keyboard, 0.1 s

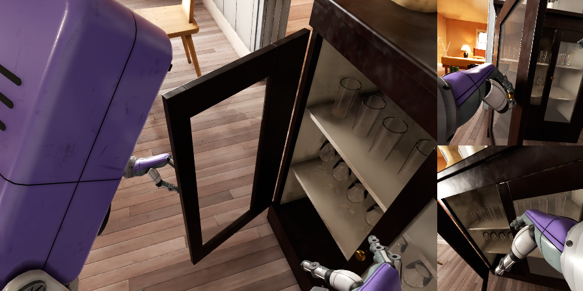R 196 487 205, -13 64 75, 96 -11 26, 96, tips 15 -12 123, 21 106 124, 4 106 125, -13 107 122. L -108 711 500, 71 58 -41, -70 47 -54, 13, tips 14 -33 123, 22 -61 125, 3 -61 126, -12 -58 122. Camera 1314, 0 74 67, 100 1 0

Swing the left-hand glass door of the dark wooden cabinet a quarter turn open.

L> a11 w19 e3 x13
